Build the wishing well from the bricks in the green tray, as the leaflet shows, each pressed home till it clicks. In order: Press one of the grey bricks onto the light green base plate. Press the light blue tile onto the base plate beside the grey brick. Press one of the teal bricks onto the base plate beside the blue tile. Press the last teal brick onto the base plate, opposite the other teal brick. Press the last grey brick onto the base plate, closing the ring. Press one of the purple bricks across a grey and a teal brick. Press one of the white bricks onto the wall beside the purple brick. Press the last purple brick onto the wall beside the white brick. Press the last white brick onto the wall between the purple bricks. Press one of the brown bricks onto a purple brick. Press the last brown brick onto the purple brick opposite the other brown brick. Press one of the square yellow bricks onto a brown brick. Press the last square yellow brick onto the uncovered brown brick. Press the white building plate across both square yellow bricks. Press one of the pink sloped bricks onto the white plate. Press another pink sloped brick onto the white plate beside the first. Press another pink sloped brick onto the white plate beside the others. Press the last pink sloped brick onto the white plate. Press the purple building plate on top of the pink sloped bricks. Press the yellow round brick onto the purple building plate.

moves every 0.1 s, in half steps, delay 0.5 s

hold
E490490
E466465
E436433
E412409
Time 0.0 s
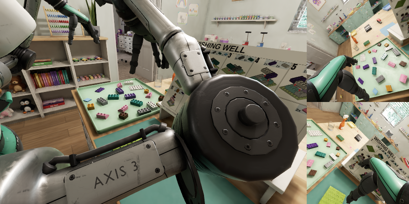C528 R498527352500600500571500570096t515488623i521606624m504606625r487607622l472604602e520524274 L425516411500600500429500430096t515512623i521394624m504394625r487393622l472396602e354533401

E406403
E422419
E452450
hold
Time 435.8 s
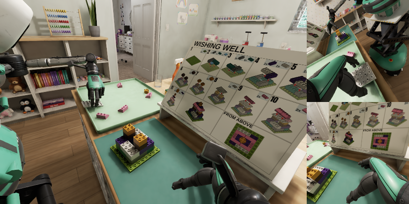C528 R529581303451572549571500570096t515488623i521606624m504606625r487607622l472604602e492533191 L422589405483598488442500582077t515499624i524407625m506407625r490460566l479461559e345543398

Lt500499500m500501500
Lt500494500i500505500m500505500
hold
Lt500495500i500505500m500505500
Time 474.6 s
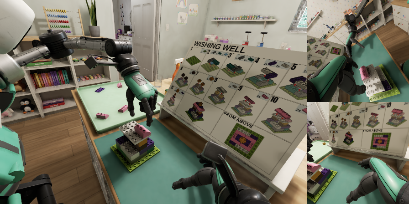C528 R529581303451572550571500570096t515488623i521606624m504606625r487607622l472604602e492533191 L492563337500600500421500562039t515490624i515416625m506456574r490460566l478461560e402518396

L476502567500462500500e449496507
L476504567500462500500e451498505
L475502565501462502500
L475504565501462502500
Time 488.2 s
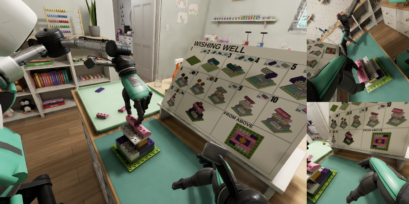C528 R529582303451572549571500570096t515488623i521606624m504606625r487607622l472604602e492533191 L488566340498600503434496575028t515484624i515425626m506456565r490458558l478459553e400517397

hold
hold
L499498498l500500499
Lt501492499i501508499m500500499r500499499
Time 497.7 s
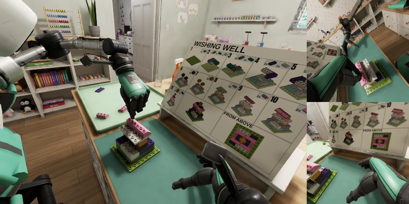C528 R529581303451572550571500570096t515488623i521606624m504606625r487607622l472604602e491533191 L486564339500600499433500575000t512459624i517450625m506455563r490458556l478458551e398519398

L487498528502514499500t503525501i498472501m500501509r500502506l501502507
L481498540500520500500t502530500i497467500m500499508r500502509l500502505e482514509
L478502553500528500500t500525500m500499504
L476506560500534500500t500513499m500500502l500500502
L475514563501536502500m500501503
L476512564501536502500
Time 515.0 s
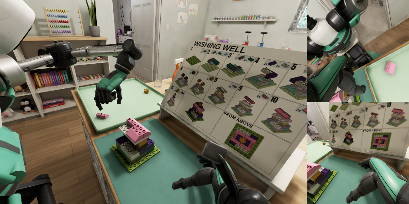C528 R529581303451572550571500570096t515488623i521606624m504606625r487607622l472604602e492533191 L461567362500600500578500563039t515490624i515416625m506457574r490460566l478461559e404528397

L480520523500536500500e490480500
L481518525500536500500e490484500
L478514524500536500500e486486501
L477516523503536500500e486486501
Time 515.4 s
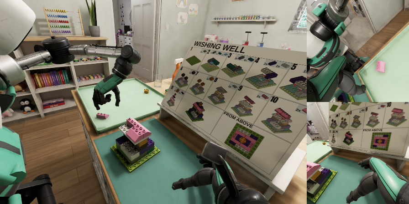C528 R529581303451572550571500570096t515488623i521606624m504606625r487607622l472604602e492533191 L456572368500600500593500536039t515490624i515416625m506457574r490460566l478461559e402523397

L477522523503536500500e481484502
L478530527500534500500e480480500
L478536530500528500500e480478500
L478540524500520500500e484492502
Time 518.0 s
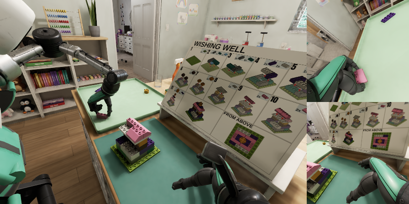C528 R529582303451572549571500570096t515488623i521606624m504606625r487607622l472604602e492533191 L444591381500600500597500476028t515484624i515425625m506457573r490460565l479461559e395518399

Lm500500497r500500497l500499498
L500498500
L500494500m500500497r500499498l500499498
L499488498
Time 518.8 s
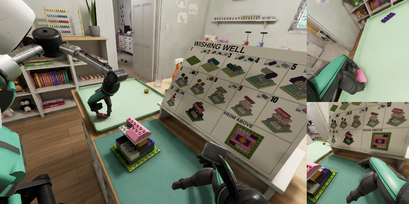C528 R529582303451572549571500570096t515488623i521606624m504606625r487607622l472604602e492533191 L444591381500600500597500476027t515483624i515426626m506457566r490460559l479459554e395518399

Lm500499499r500498499e499488496
hold
hold
hold
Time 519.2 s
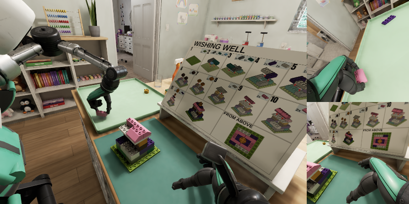C528 R529582303451572549571500570096t515488623i521606624m504606625r487607622l472604602e492533191 L444586381501600500597500476027t515483624i515426626m506456563r490459556l478458551e393516398

hold
L503494498500498500500
L503488495500494500500t501488498i501512497
L507478489500486500500i501511498
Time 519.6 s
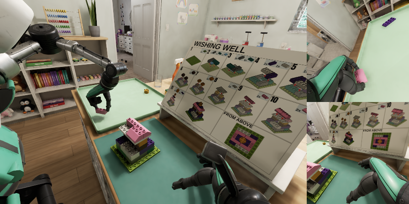C528 R529582303451572550571500570096t515488623i521606624m504606625r487607622l472604602e492533191 L444584381500600500597500476028t515483624i515426626m506455562r490457556l478458551e393514398

L512470486500480500500t501489498i501510498
L514464482500472500500t501490499
L516466478500466500500
L516472478500464500500i501509499
L514482479498464501500t501490499e514492492
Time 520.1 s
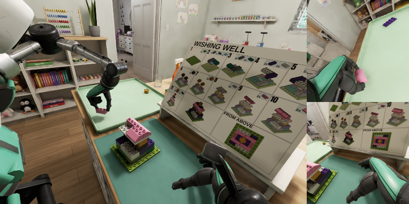C528 R529582303451572549571500570096t515488623i521606624m504606625r487607622l472604602e492533191 L445583381500600500598500479028t515483624i515426625m506455562r490457556l478458551e394514398

L516486478498464501500e511490491
L516486478500464500500
L514486479500464500500
L514486479499464498500
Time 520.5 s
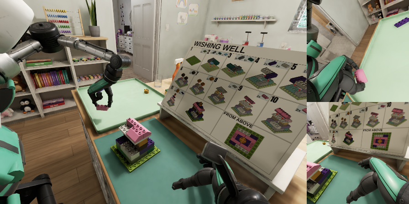C528 R529582303451572549571500570096t515488623i521606624m504606625r487607622l472604602e492533191 L447576377500600500600500497028t515484624i515426625m506455562r490457556l478458551e396512396

L514486479499464498500
L516486478500464500500e502492496
L516486478500464500500e501488494
L516486478500464500500
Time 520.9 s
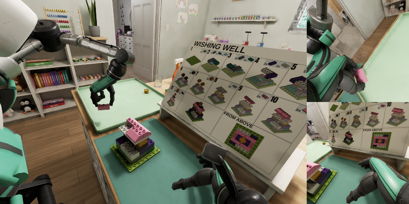C528 R529582303451572549571501570096t515488623i521606624m504606625r487607622l472604602e492534191 L451573372499600500597501524028t515483624i515425626m506455562r490457556l478458551e398511395

L514488479500464500500
L515484480499464498500
L514486479499464498500e492490499
L513486477500464500500
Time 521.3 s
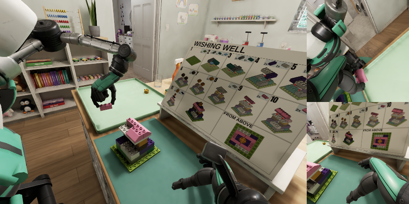C528 R529581303451572549571500570096t515488623i521606624m504606625r487607622l472604602e492533191 L455569367500600500585500552028t515483624i515425626m506455562r490457556l478458551e399509394

L513488477500464500500e488500504
L514490479499464498500e489516511
L514492482499464498500e484522515
L512494483499464498500e484522515
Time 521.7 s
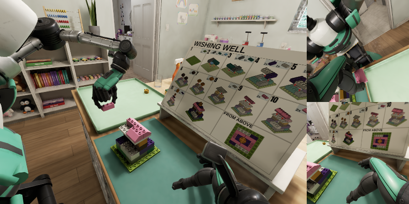C528 R529582303451572549571500570096t515488623i521606624m504606625r487607622l472604602e492533191 L458567363500600500568500573028t515483624i515425626m506455562r490457556l478458551e398508394

L509496483500464500500e481522515
L509494483500464500500e481518512
L511496481500464500500
L514494482499464498500
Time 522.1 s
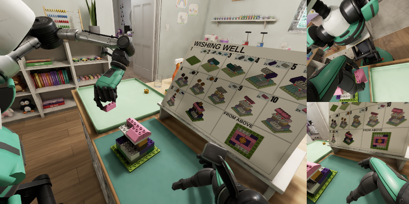C528 R529582303451572549571501570096t515488623i521606624m504606625r487607622l472604602e492533191 L461564358500600500546500589028t515483624i515425626m506455562r490457556l478458551e395510396

L512494480499464498500
L510496480500464500500e483508508
L509496483500464500500
L511496481499464498500
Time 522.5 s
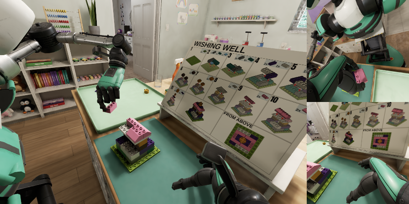C528 R529582303451572549571500570096t515488623i521606624m504606625r487607622l472604602e491534191 L463563354499600500520500598028t515483624i515425626m506455562r490457556l478458551e392514398

L511500481499464498500
L512494483500464500500
L512494483500464500500e483480495
L511494481502464499500e484474492
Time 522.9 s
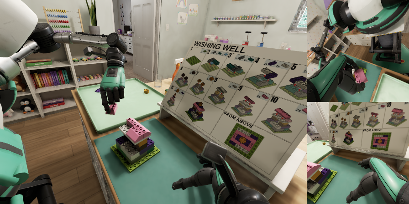C528 R529581303451571550571500570096t515488623i521606624m504606625r487607622l472604602e492532191 L466562350499600500493500600028t515483624i515425626m506455562r490457556l478458551e389514399

L514496479502464499500e488474491
L519496475499466498500e496472488
L528502468500470500500
L537506463500476500500
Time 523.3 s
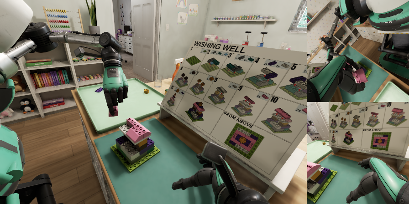C528 R529582303451572549571501570096t515488623i521606624m504606625r487607622l472604602e492533191 L469562346499600500467500594028t515483624i515425626m506455562r490457556l478458551e385511399

L537508466500482500500
L530510474500488500500
L519508482500494497500
L510508490
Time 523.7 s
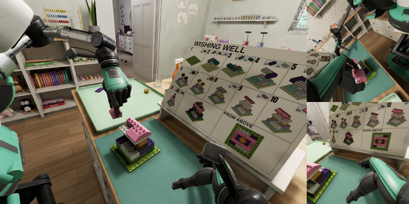C528 R529582303451572549571500570096t515488623i521606624m504606625r487607622l472604602e492533191 L472561341499600500444500583028t515483624i515425626m506455562r490457556l478458551e386505396

hold
L500500500500500500500
hold
hold
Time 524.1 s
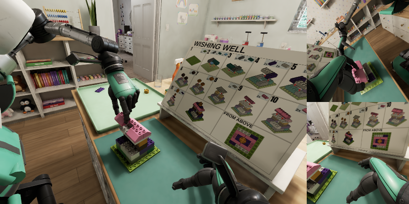C528 R529582303451572549571500570096t515488623i521606624m504606625r487607622l472604602e492533191 L480563335499600500434499575028t515483624i515425626m506455562r490457556l478458551e393502393

hold
L500500500500500497500t501492499i500509499
L500502500i500508499m500500501
L499502498501502494500r500500501e493496498
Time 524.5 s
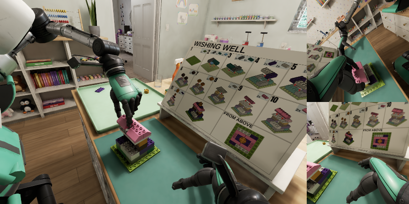C528 R529582303451572549571500570096t515488623i521606624m504606625r487607622l472604602e492533191 L480564334500600500434500575028t515483624i515425626m506455562r490457556l478458551e393502392

L499502498501502492500l500500501e490496500
L500504500499502493500e492502503
L501502502
L500508500
L501504502
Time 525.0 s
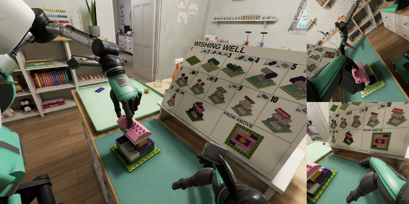C528 R529582303451572550571500570096t515488623i521606624m504606625r487607622l472604602e492533191 L480564334502600500434501575028t516483624i515425626m506455563r490457556l478458551e392502392

L500504500t500493499m500501501
hold
L499502498
L500502500
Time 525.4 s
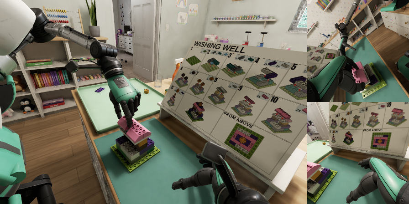C528 R529582303451572549571500570096t515488623i521606624m504606625r487607622l472604602e492533191 L481565334505600500435504576028t516483624i515425626m506455563r490457557l478458552e392502393

L500504500
L500504500
hold
L499502498502500499500
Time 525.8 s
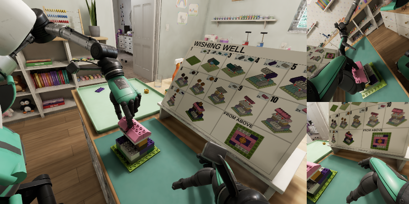C528 R529582303451572549571500570096t515488623i521606624m504606625r487607622l472604602e492533191 L481566334505600500435504576028t515484624i515425626m506456564r490457557l478458552e392503393

hold
L500500500500500500500
Lt499492499
hold
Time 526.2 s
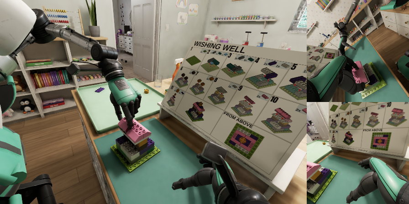C528 R529582303451572549571500570096t515488623i521606624m504606625r487607622l472604602e492533191 L481567334505600500435504576028t515484624i515425626m506456564r490457557l478458552e392503393

hold
hold
hold
L501498502500500503500
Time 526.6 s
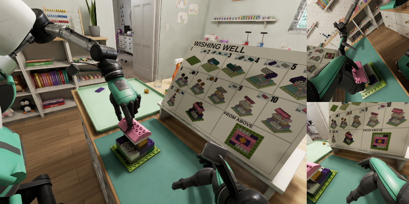C528 R529582303451572550571500570096t515488623i521606624m504606625r487607622l472604602e492533191 L481567334506600500435504576028t515484624i515425626m506456564r490457557l478458552e392503393

L501498502498498504500
hold
hold
L502498499
hold
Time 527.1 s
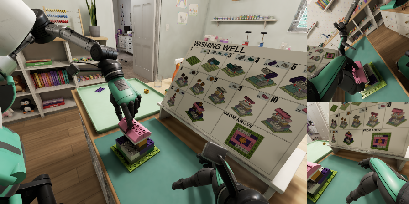C528 R529582303451572550571500570096t515488623i521606624m504606625r487607622l472604602e492533191 L481567334506600500435504576028t514483624i515425626m506456564r490457557l478458552e392503393

L502498499
hold
hold
L500498500t500496500i500504500
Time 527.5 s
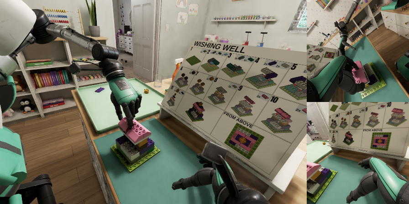C528 R529582303451572549571500570096t515488623i521606624m504606625r487607622l472604602e492533191 L481567334504600499434503575028t514483624i515425626m506456564r490457557l478458552e393503393

Lt500501500i500501500
Li500499500
Lt500501500i500498500
Lt500502500i500497500
Lt500503500i500497500
Lt500504500i500495500
Lt500501500i500495500m500500501r500500501l500500501
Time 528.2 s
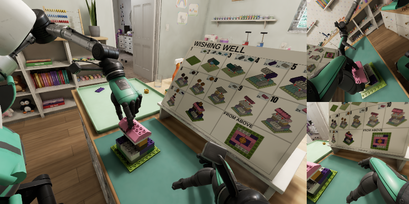C528 R529582303451572550571500570096t515488623i521606624m504606625r487607622l472604602e492533191 L481566334504600499434503575030t514485624i515425626m506456564r490457557l478458552e393503393

Lt501500500i500497500m500501505r500500503l501502503
Lt501499500m500500506r500502506l500501503
Li500501500m500500506r500501504l501502505
L500498500m500500505r500500503l500500503
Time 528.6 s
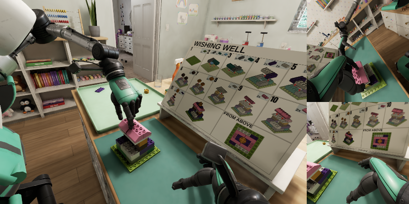C528 R529582303451572549571500570096t515488623i521606624m504606625r487607622l472604602e492533191 L481566334504600499434503575033t514487624i515422626m506456564r490457557l478458552e393503393

L500496500m500500504r500500502
L500494500r500500502l500500502
L500494500r500500502
Lr500500502
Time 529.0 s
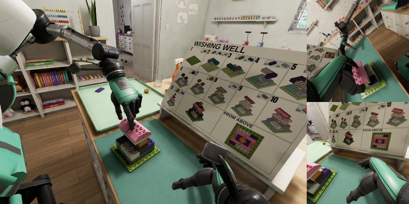C528 R529582303451572549571500570096t515488623i521606624m504606625r487607622l472604602e492533191 L481566334504600499434503575036t515488624i515418626m506456568r490458560l478460554e393503393

Lr500501501
Lr500501501l501501501
hold
L500496500501500502500r500501501
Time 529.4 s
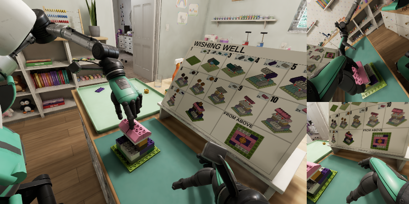C528 R529582303451572549571500570096t515488623i521606624m504606625r487607622l472604602e492533191 L481566334504600499434503575035t515488624i515419626m506456574r490458564l478460558e393503393

L500490500501500504500
L502486503501498504500
L503490508501498504500
L503496508501500504500
L502498503500500503500
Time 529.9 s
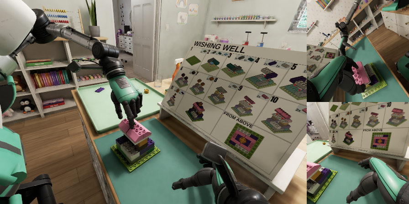C528 R529582303451572549571500570096t515488623i521606624m504606625r487607622l472604602e492533191 L481565334504600499434503575035t515488624i515419626m506456574r490459566l479461560e393503393

hold
hold
Lt500497500i500503500
Lt500495500i500505500
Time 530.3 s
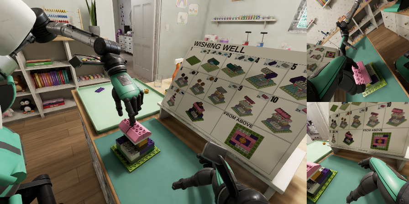C528 R529582303451572550571500570096t515488623i521606624m504606625r487607622l472604602e492533191 L482563335500600500434500575035t515488624i515419626m506456574r490460566l479461560e394502392

hold
Lt500496500i500506500
Lt500496500i500507500
Lt500496500i500507500
Lt500496500i500507500
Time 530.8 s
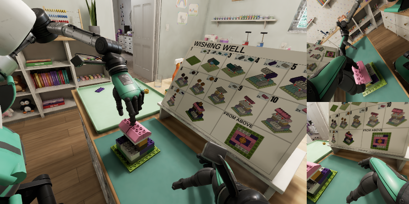C528 R529582303451572549571500570096t515488623i521606624m504606625r487607622l472604602e492533191 L482563335500600500434500575032t515486624i515421626m506456574r490460566l479461560e394503392

Lt500496500i500507500
Lt500496500i500507500
Lt500495500i501508500
Lt500495500i501508500
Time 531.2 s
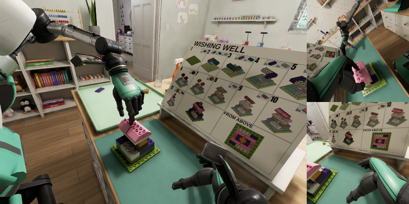C528 R529582303451572549571500570096t515488623i521606624m504606625r487607622l472604602e492533191 L482563335500600500434500575024t515481624i515428626m506456574r490460566l479461560e394502392

Lt500495500i501508500
Lt500495500i501508500
Lt500495500i501507499
Lt500495500
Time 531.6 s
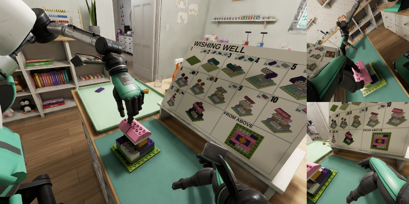C528 R529582303451572549571500570096t515488623i521606624m504606625r487607622l472604602e492533191 L482563335500600500434500575014t515476625i515437626m506456574r490460566l479461560e394502392

Lt500494500
L500502500t500494500i500501500
L500508500t500494500
L500512500t500494500
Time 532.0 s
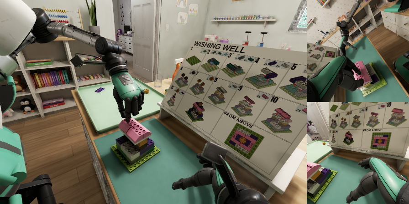C528 R529582303451572549571500570096t515488623i521606624m504606625r487607622l472604602e492533191 L482563335500600500434500575005t515471625i516445626m506456574r490460566l479461560e394503392

L501514502t500494500
L498516501t500497499i500503499
L498516501t500494498i501509497m500500499r500500499l500500499
L500518503t500493497i501510496m500500497r500500497l500500498
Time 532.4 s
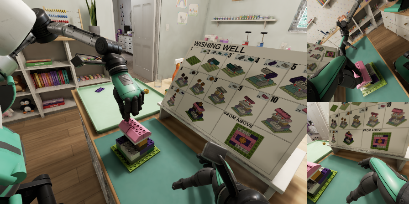C528 R529582303451572549571500570096t515488623i521606624m504606625r487607622l472604602e492533191 L482564335500600500434500575000t515464625i517449626m506456574r490460566l479461560e394503392

L500520503l500500497
L500522503m500500497r500500497
L500524503m500500497r500499498l500499498
L501524504r500499498
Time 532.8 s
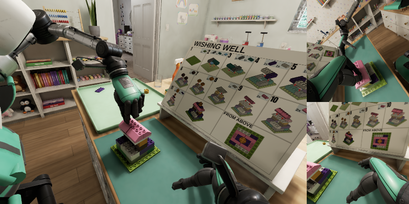C528 R529581303451572550571500570096t515488623i521606624m504606625r487607622l472604602e492533191 L482566335500600500434500575000t515460625i517448626m506456574r490460566l479461560e394504393

L501524504l500499499
L501526504r500499499
Ll500500499
hold
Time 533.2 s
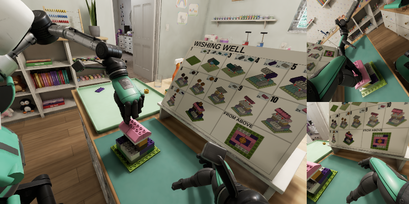C528 R528581302451572550571500570096t515488623i521606624m504606625r487607622l472604602e492533191 L482566335501600500434501575000t515460624i517450625m506456570r490460563l479461557e395504393

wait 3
L501528504
L500530503
hold
L501532504
hold
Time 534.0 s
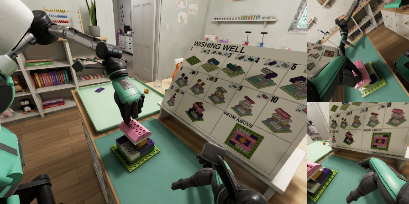C528 R528581302451572550571500570096t515488623i521606624m504606625r487607622l472604602e492533191 L482566335500600500434500575000t515460624i517449625m506456569r490458561l479460555e395504393

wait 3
L502510503m500500499r500500499
L500516503m500500498l500499499
L500512503t500494498i501508497r500500498
L497504502t500495498i501506498
L500498503t500496499i501505498
